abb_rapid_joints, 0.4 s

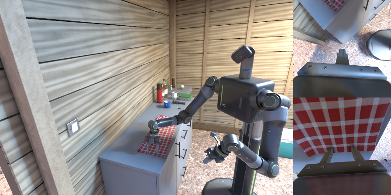R joints 41 9 56 21 -85 138, 665 -206 16, 17 19 -97, -73 68 0, 59. L joints 20 18 116 49 -108 -66, 497 176 160, 25 -50 -83, -96 1 -29, 0. Torso joints 802. Camera 1047 769 830, -33 -88 -34, -93 37 -6
T_ROB_R: MoveAbsJ [41.1,9.3,56.1,20.8,-85.3,137.8], vmax, fine, tool0;
T_ROB_R: g_MoveTo 59.5;
T_ROB_L: MoveAbsJ [20.3,17.5,115.8,49.5,-107.6,-65.6], vmax, fine, tool0;
T_ROB_L: g_MoveTo 0.0;
Set_torso [801.8];

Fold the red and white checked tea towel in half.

T_ROB_R: MoveAbsJ [41.0,9.3,55.7,20.8,-84.8,137.6], vmax, fine, tool0;
T_ROB_R: g_MoveTo 49.5;
T_ROB_L: MoveAbsJ [20.4,17.5,115.8,49.4,-107.6,-65.6], vmax, fine, tool0;
